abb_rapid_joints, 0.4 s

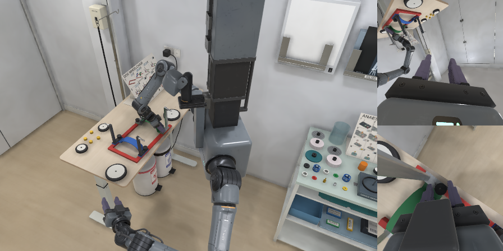R joints -54 123 5 100 -64 22 -72, 258 -544 938, -49 -7 -87, -14 99 0, 37. L joints 23 58 -9 113 -49 25 35, 515 200 1220, 37 -92 -16, 85 26 45, 44. Torso joints 479. Base. Camera 284 913 2228, -11 -74 -66, -99 15 -1
T_ROB_R: MoveAbsJ [-53.6,123.2,4.9,100.4,-64.0,22.0,-72.1], vmax, fine, tool0;
T_ROB_R: g_MoveTo 37.2;
T_ROB_L: MoveAbsJ [23.3,58.1,-8.5,112.7,-49.2,25.2,35.4], vmax, fine, tool0;
T_ROB_L: g_MoveTo 43.9;
Set_torso [479.1];
Set_base [0.0,0.0,0.0];

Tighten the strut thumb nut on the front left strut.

T_ROB_R: MoveAbsJ [-50.6,130.0,-0.8,116.7,-58.3,-2.9,-96.7], vmax, fine, tool0;
T_ROB_L: MoveAbsJ [23.4,58.2,-8.5,112.8,-49.3,25.2,35.4], vmax, fine, tool0;
